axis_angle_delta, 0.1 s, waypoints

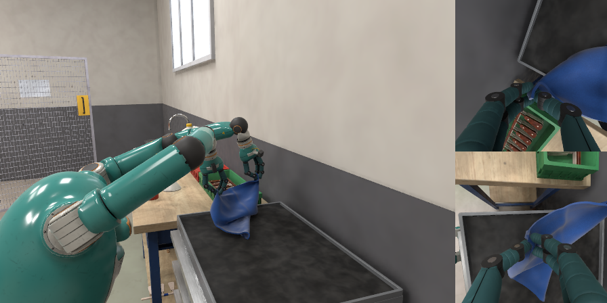R 516 121 1077, 23 19 -95, 97 -1 23, 0, tips 0 -8 146, 12 7 148, -12 8 146. L 709 187 1100, 36 10 -93, -86 -33 -38, 0, tips 0 7 145, 12 -4 146, -12 -1 146. Camera 202 -1064 1469, 28 94 -19, 96 -29 -2

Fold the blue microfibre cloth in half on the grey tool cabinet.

right position: 2.0 -2.7 4.1; rotation: -0.26 -0.71 0.66 12.9; thumb: 0.0 2.6 -1.4; index: 0.0 -2.2 -1.1; middle: 0.0 -1.7 -0.8
left position: 0.8 -0.5 3.5; rotation: -0.02 -0.98 -0.22 3.0; thumb: 0.0 -2.4 -1.3; index: 0.0 1.9 -0.9; middle: 0.0 1.9 -1.0
